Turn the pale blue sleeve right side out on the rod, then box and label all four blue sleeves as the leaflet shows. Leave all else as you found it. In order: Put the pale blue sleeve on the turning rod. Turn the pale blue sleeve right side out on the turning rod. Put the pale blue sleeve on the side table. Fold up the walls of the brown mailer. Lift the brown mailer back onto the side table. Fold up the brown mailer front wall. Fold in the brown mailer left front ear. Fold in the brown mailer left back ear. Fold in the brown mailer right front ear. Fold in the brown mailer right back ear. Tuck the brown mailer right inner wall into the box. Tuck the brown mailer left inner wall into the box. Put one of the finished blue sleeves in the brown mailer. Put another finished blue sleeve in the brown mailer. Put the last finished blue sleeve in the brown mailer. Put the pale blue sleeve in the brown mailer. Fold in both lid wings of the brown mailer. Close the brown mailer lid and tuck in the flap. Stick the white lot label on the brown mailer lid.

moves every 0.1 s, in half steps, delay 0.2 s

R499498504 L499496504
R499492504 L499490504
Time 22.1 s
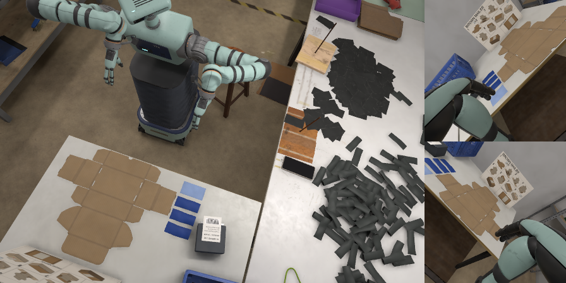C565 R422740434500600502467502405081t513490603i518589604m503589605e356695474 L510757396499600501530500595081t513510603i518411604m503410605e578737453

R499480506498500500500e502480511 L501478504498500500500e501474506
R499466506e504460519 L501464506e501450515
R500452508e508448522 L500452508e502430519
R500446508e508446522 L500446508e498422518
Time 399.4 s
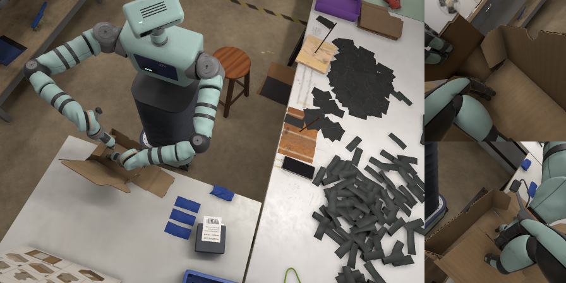C565 R412783374468593518581537455000t513536603i517547604m504547605e352726422 L420810362498600501591502459081t513506603i518413605m503412605e511748364

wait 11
Lm499510501
hold
hold
hold
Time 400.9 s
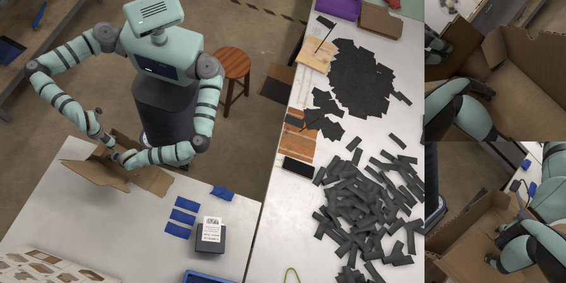C565 R412783374468593518581537455000t513536603i517547605m504547605e352726422 L420810362498600501591502459081t513507603i518413605m503413605e511748364

hold
Lt502497500m500509502
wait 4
Lm500510503
hold
hold
hold
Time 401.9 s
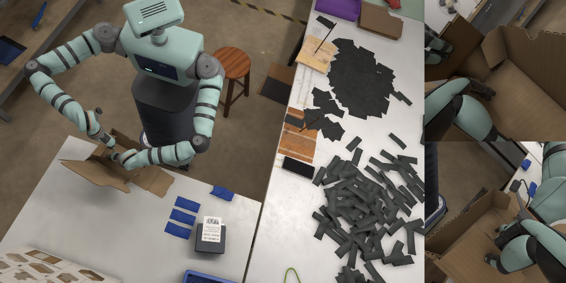C565 R412783374468593518581537455000t513536603i517547604m504547605e352726422 L420810362498600501591502459081t513506603i518413605m504412605e511748364

hold
Rt501512495i500490496m500493496
hold
hold
hold
hold
hold
Lm499510502
hold
hold
Lt502497501
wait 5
Lm500509501
hold
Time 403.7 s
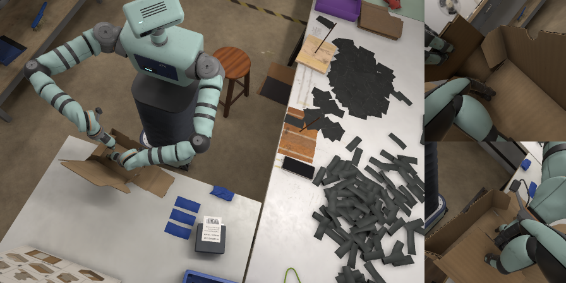C565 R412783374468593518581537455000t513536603i518547605m504547605e352726422 L420810362498600501591502459081t513507603i518413605m503413605e511748364

Lt503497500
R502498500 Lm500509502
hold
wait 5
Lm499510503
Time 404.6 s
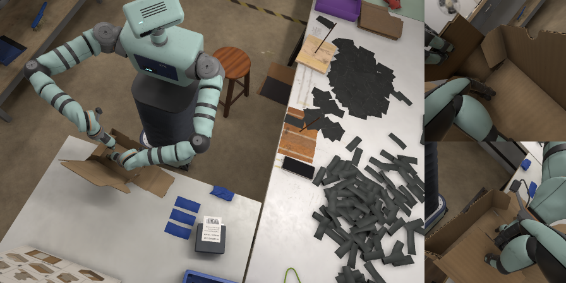C565 R412783374468593518581537455000t513536603i518547605m504547605e352726422 L420810362498600501591502459081t514506603i518413605m504412605e511748364

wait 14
Lm499510502
hold
hold
hold
hold
hold
hold
hold
hold
hold
hold
hold
hold
R481492510497498493500e480496524
R461488520493498486500e461496551
R451488527491500484500
R449492528491502484500
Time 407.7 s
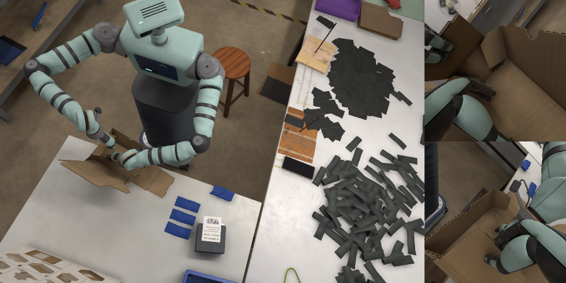C565 R410782375471594516583533455000t513536603i518547605m504547605e347725427 L421810362498600501591502459081t514506603i518413605m503412605e511748364

R449494530492500482500 Lm500510501
R451498530492500482500 L506514499t502495502i500503501m500514501
R453502529490500481500 L504490499
R460504526492500482500 L507462497503496497500t501494502i500503500m500516500
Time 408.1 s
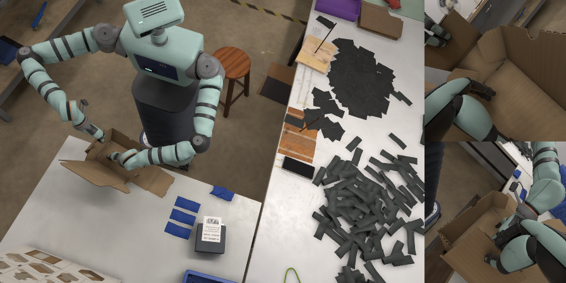C565 R399780381484598509586519452000t513536603i518546605m504547604e338726444 L420810362498600501591502459081t514506603i518413605m503412605e511748364

R476500517494500489500 L518434494515484505500t499499501i500502500m500507500
L532426486530472511500t498502501m500494500
L541428480542466515500t498503500m500491500
L544434477547462520500t499502499m500492499
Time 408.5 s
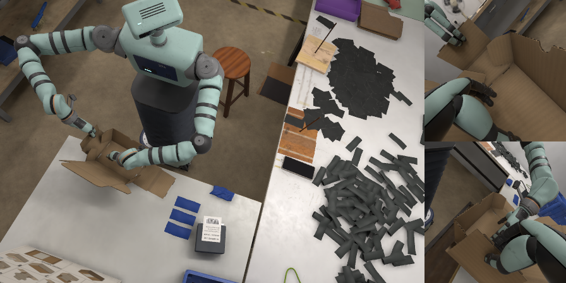C565 R392781385495600504587507452000t513536603i518546604m504546604e335726454 L423801360496600508594506467067t514502605i518417605m503426606e518744362

L543450479547458520500t499502499i500499500m500495499
L543466482549458519500t500503500i500497500m500496500
L540480486549460521500
Rt502513495i499492497 L539490488549458521500t500502500m500498500
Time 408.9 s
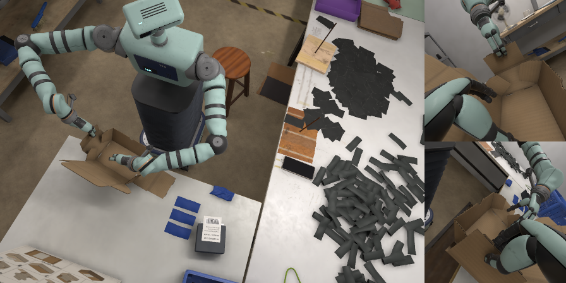C565 R392781385494600504587507452000t513536603i518546604m504546604e335726454 L431788357476590537597525501076t513505604i518416605m503417605e534749365

L539498490549458521500t500502500i500499500m500498500
L537500489549458521500t500503499i500498499m500497500
R502498502 L535502489549458521500m500497500
L530504492549460521500
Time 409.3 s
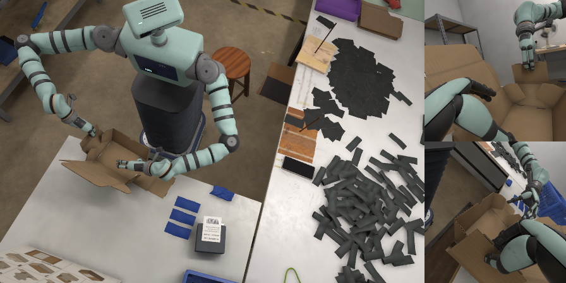C565 R392781385494600504587507452000t513536603i518546605m504546604e335726454 L438786354450567554586531541081t513508604i518414605m503414605e547759373

L524510493545462520500t500501500i500496499m500498500
L519512496541464517500t500501500e525534538
L512514501537466516500e520524529
L505516503532472513500e511524525
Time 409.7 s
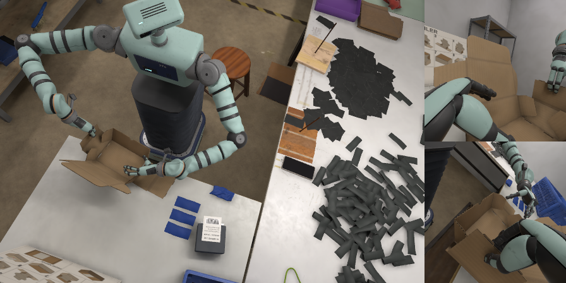C565 R392781385494600504587507452000t513536603i518546605m504546604e335726454 L443787352426539555565522573081t513510603i518414605m503411605e555768382

L503512505519484508500e503518515
hold
hold
L500498502500500500500
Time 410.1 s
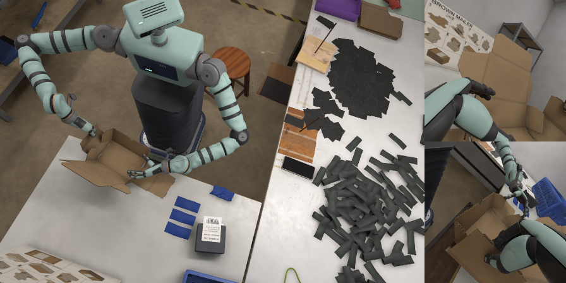C565 R392781385494600504587507452000t513536603i518546605m504546604e335726454 L444789352415523547550511586081t513510603i518412605m503410605e557770385

hold
hold
L502494502
R501496504 L501494504
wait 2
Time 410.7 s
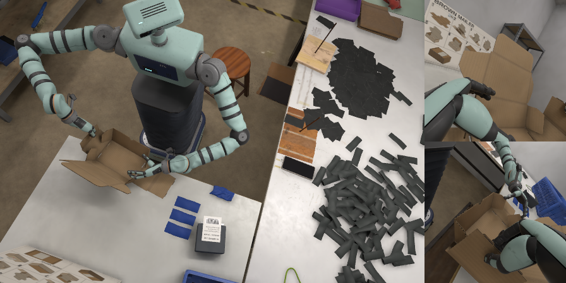C565 R392781385494600504587507452000t513536603i518546605m504546604e335726454 L444789352415523547550511586081t513510603i518412605m503410605e558770385

hold
L504504499
L507510497
R502498502 L506512499
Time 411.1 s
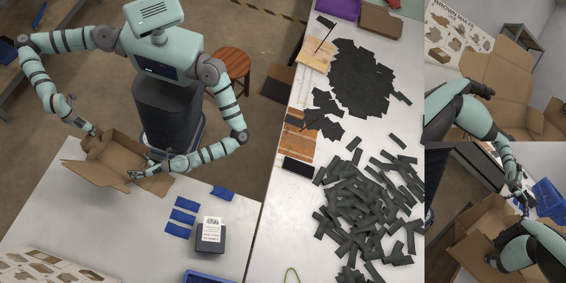C565 R392781385494600504587507452000t513536603i518546605m504546604e335726454 L444789352415523547550511586081t513510603i518412605m503410605e558771385

L504512501500502500500t500498501i500503501m500503500
L504508501t500496501i500505501m500505500e494504499
L502502500498500502500t499493501i500507501m500507500e496504501
L502502502495500503500t499489501i500509500m500511500e495510505
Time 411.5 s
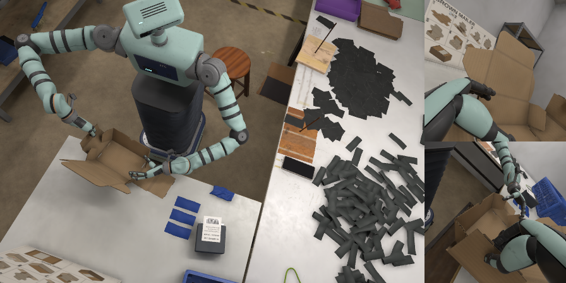C565 R392781385494600504587507452000t513536603i518546605m504546604e335726454 L445792352415523548551511585081t514509604i518415606m503413605e557772386

L502502502495502503500t499495501i500498499m500501500e495512505
Rt502513494i499491496m500495497 L502500502495502503500t499490502i500501500m500501500
Lt499486501i500506501m500503500
L502498502498500502500t499487500
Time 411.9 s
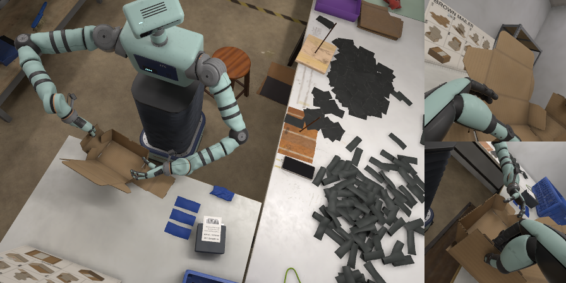C565 R392781385494600504587507452000t513536603i518546605m504546604e335726454 L446793352415523548552514584068t514500606i517421606m503419605e557773387

Li500506500
Lt500495499i500504499m500503500
Lt500496499i500503499m500503500
Lt500496499i500504499m500504500
Lt500489497i500511498m500512499
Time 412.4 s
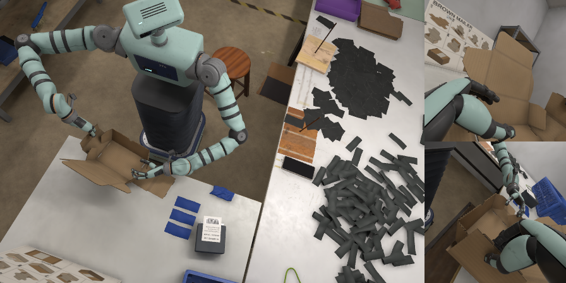C565 R392781385494600504587507452000t514536603i518546605m504547604e335726454 L446793352415523548552516584046t513485606i517430607m503423605e557775388

hold
Lm500507499
Lt499508501i500497501m500502501
Lt499516502i500490501m500496501
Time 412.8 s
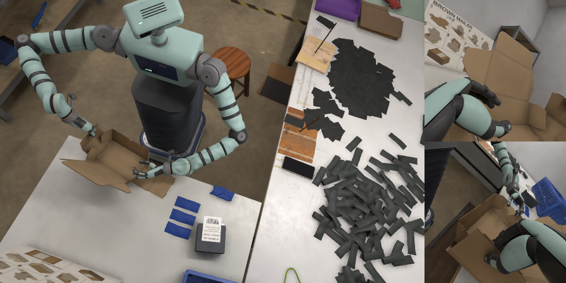C565 R392781385494600504587507452000t514536603i518546605m504547604e335726454 L446793352415523548552516584025t513475603i517440605m503435605e557775388

L500496500t500516501i500489500m500494500
L498492500502500502500t500510500m500495500
L498492500
hold
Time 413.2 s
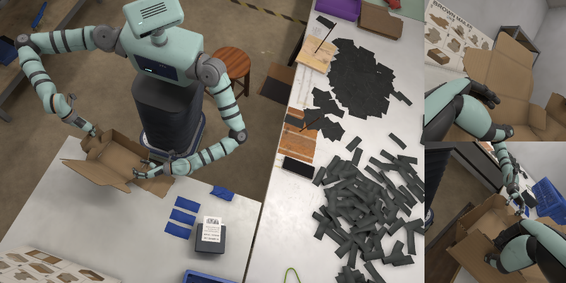C565 R392781385494600504587507452000t514536603i518546605m504547604e335726454 L445793352415522548552516584046t513489605i517431606m503431605e556775388

L500496500500500502500
hold
hold
L503496503502500498500t500501500m500499500
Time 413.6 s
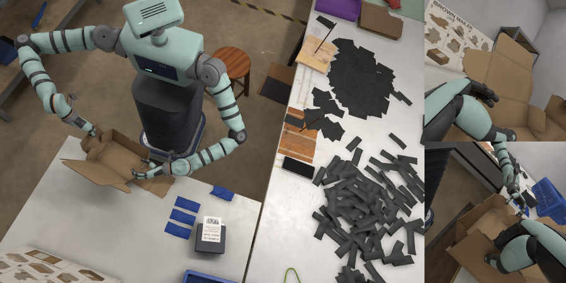C565 R392781385494600504587507452000t514536603i518546605m504547604e335726454 L445792352415521548551516584050t513492605i517429605m503429605e556775388

Lt500503500i500498500m500497500
L504496501502500498500t500508500i500492500m500492500
L504494501502498498500t500502500i500498500m500498500
L504494501502498498500t500506500i500494500m500495500
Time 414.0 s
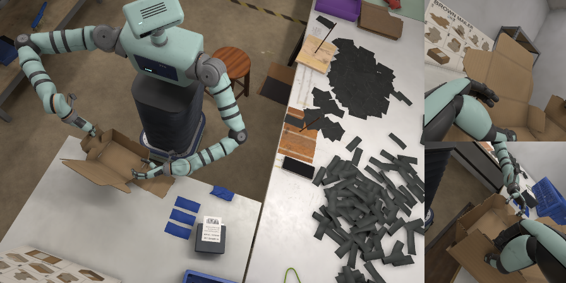C565 R392781385494600504587507452000t514536603i518546605m504547604e335726454 L445792352415521548552515584053t513494605i517428605m503427605e557774387

L504496501504500499500t500509500i500491500m500491500
L504498501502500498500t500513498i500488499m500486499
Li500491499m500490500
hold
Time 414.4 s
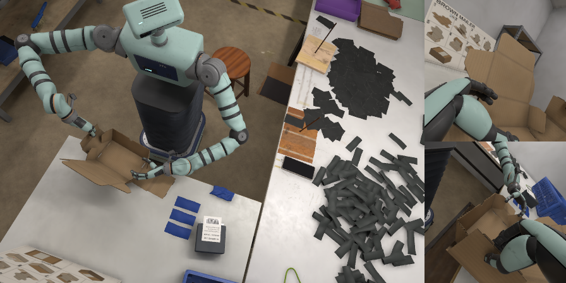C565 R392781385494600504587507452000t514536603i518546605m504547604e335726454 L446792351415521548551512585073t512503605i517417605m503418606e557773387

Lm500498500
hold
Lt500501500
L500500502
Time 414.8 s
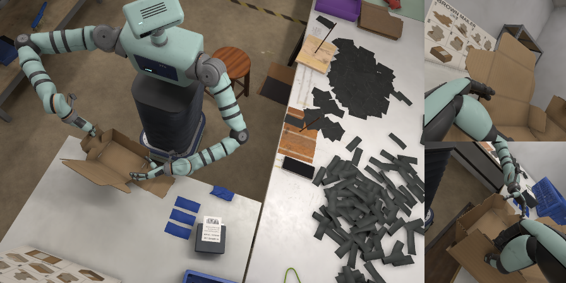C565 R392781385494600504587507452000t514536603i518546605m504547604e335726454 L446792351415521548551512585081t513510603i518411604m503410605e557773387

L500502502
L500502502
Rt501514494m500495498 L502496502
hold
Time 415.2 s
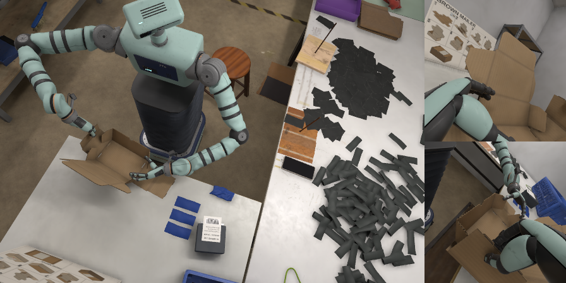C565 R392781385494600504587507452000t514536603i518546605m504547604e335726454 L446792351415521548551512585081t514511603i518411604m504410605e557773387

L500496502
Lt498499500
hold
hold
hold
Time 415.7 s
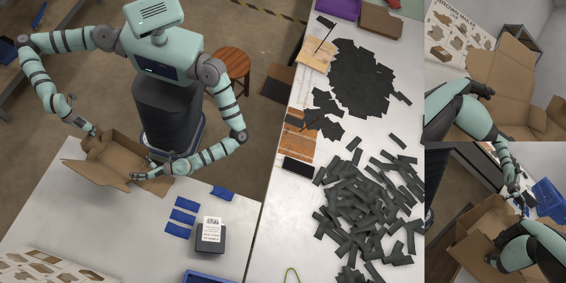C565 R392781385494600504587507452000t513536603i518546605m504547604e335726454 L446792351415521548551512585081t513510603i518411604m503410605e557773387

hold
Lt499500499
Lt499499499
hold
Lt499498500
Lt500498501
Lt500497501
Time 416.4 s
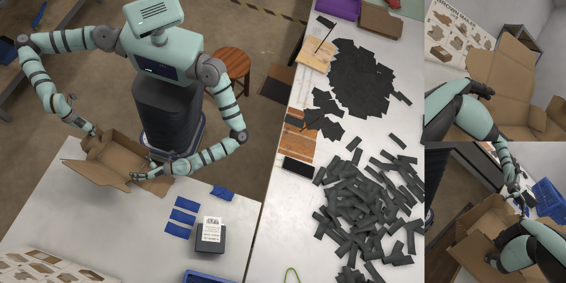C565 R392781385494600504587507452000t513536603i518546605m504547604e335726454 L446792351415521548551512585081t513509602i517411604m503410605e557773387

Lt499497501
Lt499500501
Lt500503500
Lt500504500
hold
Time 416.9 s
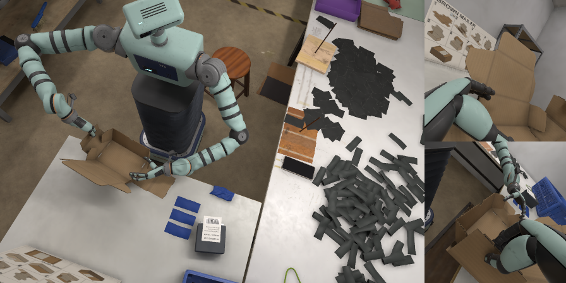C565 R392781385494600504587507452000t513536603i518546605m504547604e335726454 L446792351415521548551512585081t512510603i517411604m503410605e557773387

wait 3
L497498503502500498500t501498501i500502501m500502500
L495500503i500505501m500503500
Lt500496501m500505500
L500500500500500502500t500493501i500506500m500507500
L502500500498500502500i500506499
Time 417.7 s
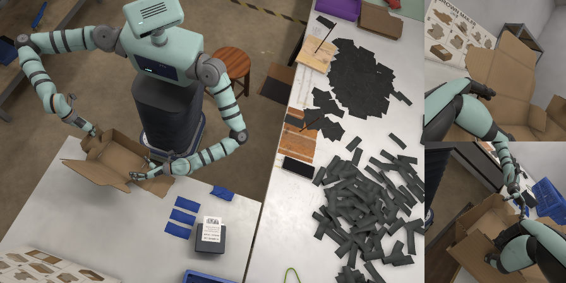C565 R392781385494600504587507452000t513536603i518546605m504547604e335726454 L445792352415521548551511585081t513509604i517416606m504412605e557773386

L502498500498500502500t500493500i500507499m499507500
L502498502498502502500t500496500i500502499
L502500502498502502500t500495500i500504500m499507500
L500498502498500502500t500496500i500505500m500505500
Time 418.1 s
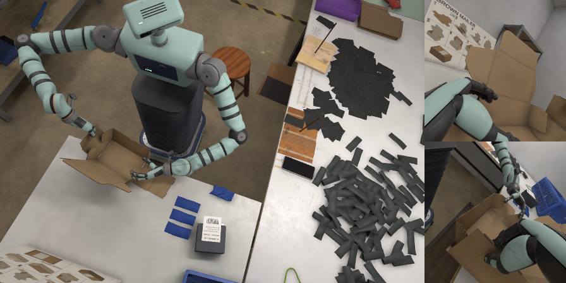C565 R392781385494600504587507452000t513536603i518546605m504547604e335726454 L445793351415521548551513585066t513500605i517424605m504420605e556774387

Lt500496500m500505500
L500498502t500496500i501503500m500505500
Lt500496500m500505500
Lt500496500i500501500
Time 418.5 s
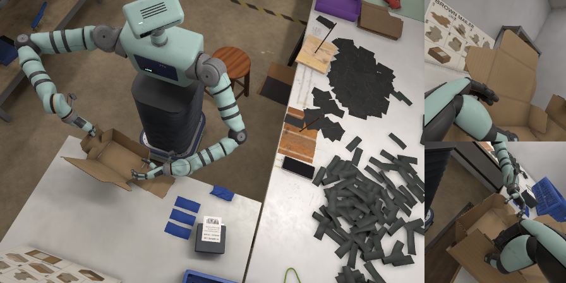C565 R392781385494600504587507452000t513536603i518546605m504547604e335726454 L445793351415521548551514585055t513495605i517429605m504426605e556775388

Lt500498500i500503500m500501500
L502494500t500492500i500506500m500502500
L509484498t501486499i500509499m500505500
L516474491500502498500t500501500i500498500m500501500
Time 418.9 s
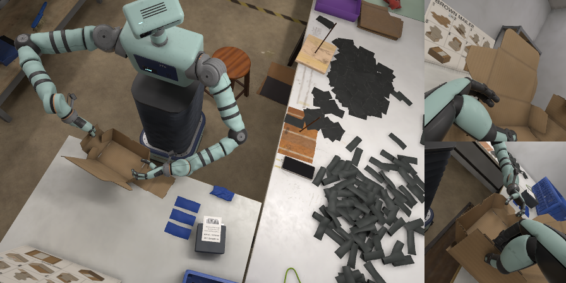C565 R392781385494600504587507452000t513536603i518546605m504547604e335726454 L445793351415521548551514585047t513491605i518432605m504429605e556775388

L529480478502506492500
R500498500 L540492468502508488500
R496498491500496500500 L541498460504506489500
R492498480500490500500 L538502457504506489500t500503500i500497500m500497500
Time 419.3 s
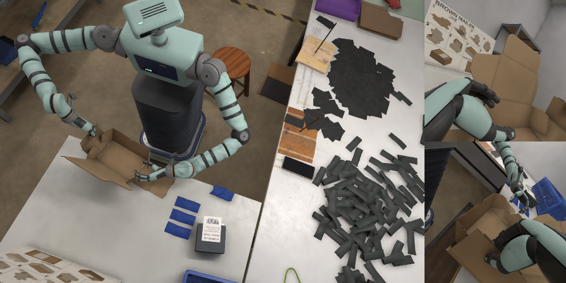C565 R392781385494600504587507452000t513536603i518546605m504547604e335726454 L451790347418525551555511583047t513490605i518431605m504431605e559767384

R489496475500488500500 L526512465502506490500t500506500i500494500m500494500
R488496477500490500500 L516520475502506492500t500503500i500497500m500497500
R488496477500490500500 L510530484502504492500t500507500i500493500m500494500
R488496477498490502500 L505536487501504494500t500503500i500497500m500497500
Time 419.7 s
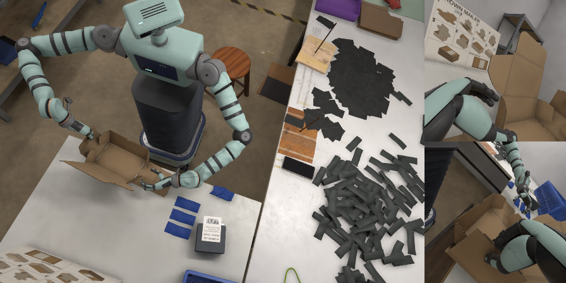C565 R390781381494600504590507458000t513536603i518546605m504547604e336727451 L457792339422528555559505581055t513494605i518427606m504427605e559763381

R488496477498490502500 L500538490501504494500t500508500i500492500m500492500
R489496475500490500500 L497534493501502494500t500511499i500491500m500488500
R489496475500490500500 L498518498t500511498i500491499m500488500
R490498478500490500500 L500504502i500494499
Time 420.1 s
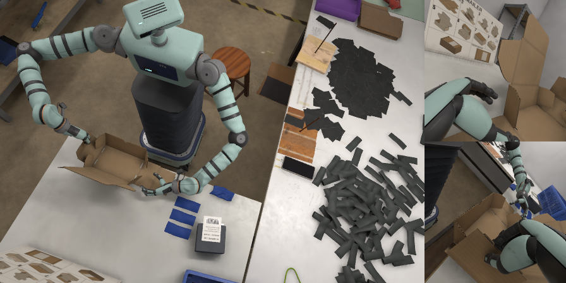C565 R387781374494600503594507466000t513536603i518546605m504547604e338728445 L458802336425531558561501579074t513504605i518417606m504418605e553765379

R493498486
R498496498498498502500
hold
hold
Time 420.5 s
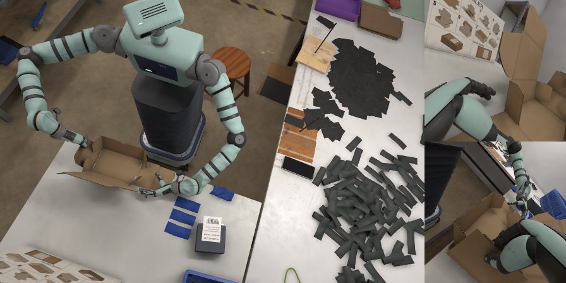C565 R385781371494600503595507471000t513536603i518546605m504547605e339729442 L458803336425532558561500579081t512510603i518412604m504410605e553765379

L500498502
hold
R500498502
hold
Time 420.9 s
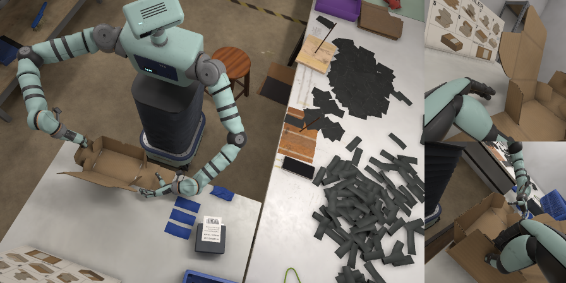C565 R385781371493600502595507471000t513536603i518546605m504547605e339729442 L458803336425532558561500579081t513510603i518411604m504410605e553766379

R500496502
hold
hold
hold
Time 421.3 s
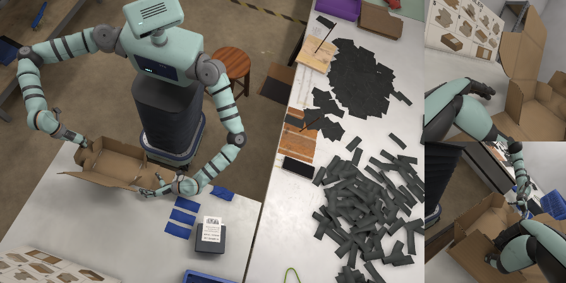C565 R385781371493600502595507471000t513536603i518546605m504547605e339729442 L458803336425532558561500579081t513510603i518411604m504410605e553765379

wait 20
Li500499500
Lt500503499i500496498m500499499
Lt500510496i500489495m500493497
Lt500515491i500483489m500487492
Lt499515489i500483488m500486490
Lt498511491i500488490m500487490
Lt500506494i500492492m500491493
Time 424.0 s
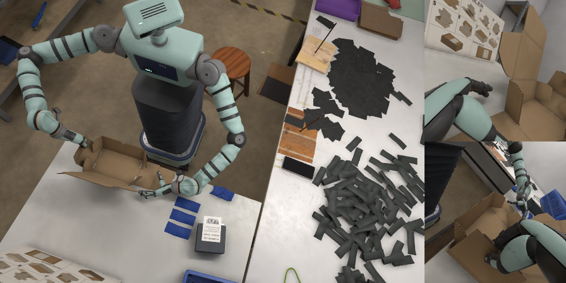C565 R385781371493600502595507471000t513536603i518546605m504547605e339729442 L458803336425532558561500579081t512525595i518396596m504399598e553765379

Li500497496
hold
Rt501511495i499493497m500496498 Lt501501499
Rt500504498i500498499m500499499
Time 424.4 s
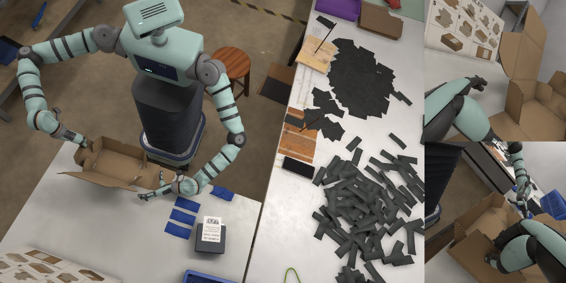C565 R385781371493600502595507471000t513536603i518547605m504547605e339729442 L458803336425532558561500579081t513531589i518390589m504390591e553765379

Rt500499500i500501500m500501500
Rt500499500i500501500m500501500
Rt500498500i500502500m500502500
Rt500498500i500502500m500502500
Rt500497500i500503500m500503500
Rt500496500i500502500
Rt500495501i500503500m500503500
Rt500489501i500508500m500508500
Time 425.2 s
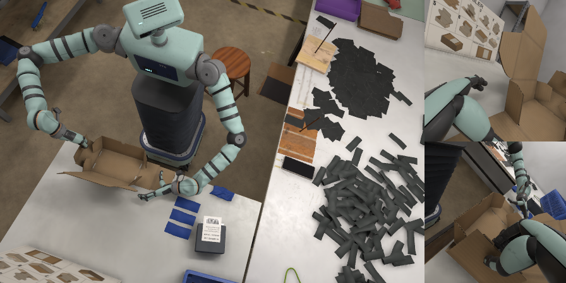C565 R385781371493600502595507471006t513532603i518550605m504551605e339729442 L458803336425532558561500579081t513531589i518390589m504390591e553765379

Rt500490501
Rt500492501i500506501
hold
Ri500501500
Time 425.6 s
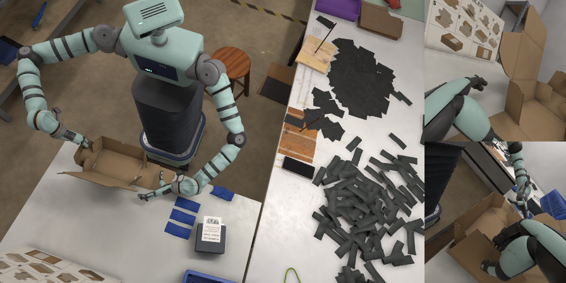C565 R385781371493600502595507471023t513522604i518558605m504558605e339729442 L458803336425532558561500579081t513531589i518390589m504390591e553765379

Rt500498500i500501500m500502501
Rt500493500i500507500m500507501
Rt500493500m500507500
hold
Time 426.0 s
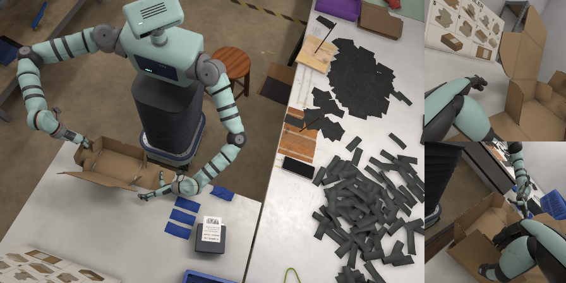C565 R385781371493600502595507471032t512517605i518561606m504562606e339729442 L458803336425532558561500579081t513531589i518390589m504390591e553765379

hold
hold
R502492502
R501470504
R503450507500500498500t500502500i500499500 L500494502502498500500
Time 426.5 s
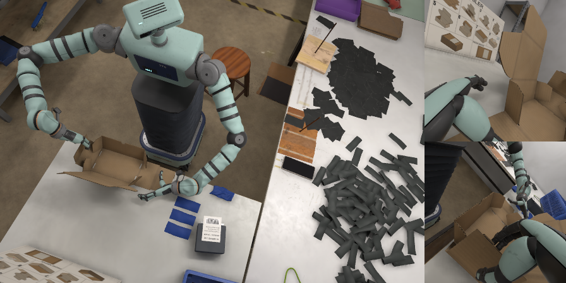C565 R385781371493600502595507471041t512512605i518566606m504566605e339729442 L458803336425532558561500579081t513531589i518390589m504390591e553765379

R511456515495504493500t500501500m500499500 L491490506509490498500
R521472525490508488500t500504500i500497500m500498500 L477484512517480495500
R529490535486512481500i500498500m500499500 L470480514521476496500
R536502540483516474500t501508499i500495499m500498500 L468482514521476496500e501470484
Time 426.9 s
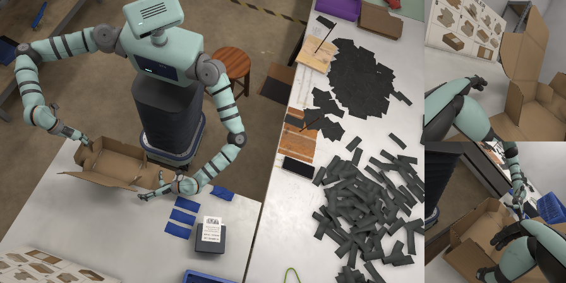C565 R387773373497600500595503468040t512513605i518565606m504566605e337726446 L456802336422530555557496582081t513531589i518390589m504390591e554764379

R542510544481516472500t500504500i500495500m500496500 L468484514522476494500e495460476
R543514546481516472500t500504500i500495500m500493500 L471482512522476494500e493458476
R545512548481516472500t500503500i500496500m500495500 L473482513521476496500
R543512548481516472500t500504500i500495500m500495500 L475486513521478496500
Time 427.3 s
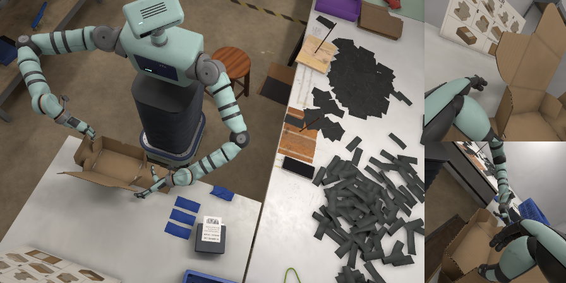C565 R396774381514598486589481459029t513519604i518560605m504563605e334729460 L449798339414524545540479589081t513531589i518390589m504390591e555756375

R544512544481518472500t500504500i500495500m500495500 L475490513517482495500
R545514538481516472500t500504500i500495500 L475492511511488496500
R551522531481516472500t500504500i500495500m500495500 L475494511
R556530524481516472500t500504500i500495500m500495500 L475494511500498500500
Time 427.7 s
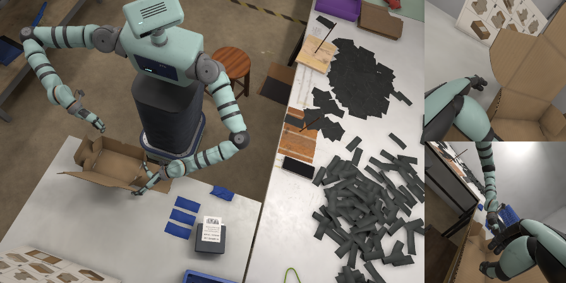C565 R406777390531590470577458452019t513524604i518554605m504556605e333732472 L443796341408521534526466590081t513531589i518390589m504390591e552751371

R562540515480516471500t500504500i500496500m500495500 L477496512
R566548506479518473500t500504500i500496500m500495500 L481498512500500500500
R569554500481518474500t500501500i500499500m499500500 L488498508
R568558496481516474500t500505498i500496498m500499499
